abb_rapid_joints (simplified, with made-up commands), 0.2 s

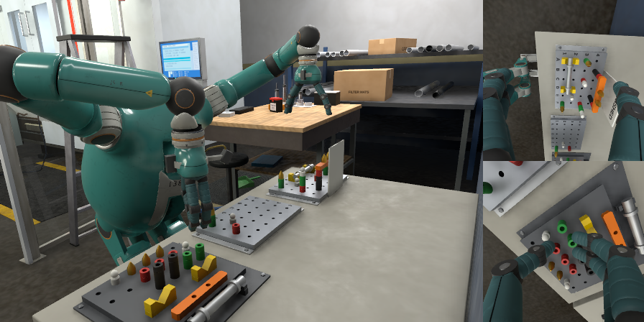R joints 143 87 -117 110 111 -78 74, 469 -306 101, 1 -1 -100, 86 -51 1, 21, tips 0 -20 145, 12 19 147, -12 19 147. L joints 137 97 -86 109 -63 104 43, 416 333 226, 0 0 -100, 100 -1 0, 126, tips 0 75 145, 12 -74 147, -12 -74 147. Torso joints 406. Base. Camera 908 -757 390, -56 78 -27, 82 57 -4
T_ROB_R: MoveAbsJ [143.2,87.0,-116.7,110.0,110.9,-78.0,73.9], v10, fine, tool0;
T_ROB_R: g_MoveTo 21.2;
T_ROB_R: Set_thumb [0.0,-19.5,145.4];
T_ROB_R: Set_index [11.5,18.7,146.7];
T_ROB_R: Set_middle [-11.5,18.9,147.0];
T_ROB_L: MoveAbsJ [137.0,97.0,-85.8,109.2,-63.3,104.1,43.0], v10, fine, tool0;
T_ROB_L: g_MoveTo 126.1;
T_ROB_L: Set_thumb [0.0,75.1,145.4];
T_ROB_L: Set_index [11.5,-74.0,146.6];
T_ROB_L: Set_middle [-11.5,-74.0,146.6];
Set_torso [406.3];
Set_base [0.0,0.0,0.0];

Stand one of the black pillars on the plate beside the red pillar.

T_ROB_R: MoveAbsJ [143.3,92.5,-118.3,106.3,110.0,-80.4,65.5], v300, fine, tool0;
T_ROB_R: g_MoveTo 21.5;
T_ROB_R: Set_thumb [0.0,-19.6,145.3];
T_ROB_R: Set_index [11.5,18.5,146.6];
T_ROB_R: Set_middle [-11.5,19.4,146.9];
T_ROB_L: MoveAbsJ [137.3,97.0,-85.6,109.1,-63.2,104.4,43.1], v10, fine, tool0;
Set_torso [405.1];
Set_base [0.0,-0.1,0.0];
